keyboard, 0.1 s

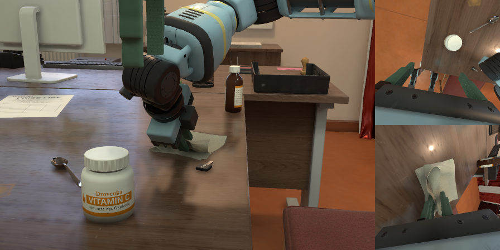R -4 256 817, 25 71 66, 27 -71 65, 16. L -47 46 491, 0 100 0, 11 0 99, 110. Camera 283, 0 26 96, 100 -1 0

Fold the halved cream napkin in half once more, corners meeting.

R> a1 r2 s3
